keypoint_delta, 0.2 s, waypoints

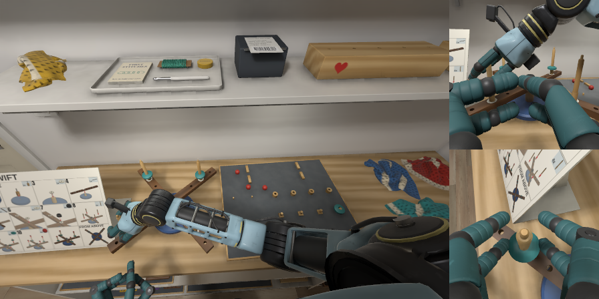R -319 572 237, -72 68 11, 14 0 99, 30, tips 19 -23 131, 19 23 131, -19 24 131, -19 -25 131. L -232 532 110, 3 -16 99, 100 -1 -3, 0, tips 1 0 133, 19 -13 105, -19 -13 106, -19 13 105. Base. Head -24 46. Camera 724, 0 72 70, 100 0 0

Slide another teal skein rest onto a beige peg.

R500509500499499497501499506t500500500m500469487r500530488 L500500500504500500495500500t500500500i500500500m500500500r500500500 B500500500
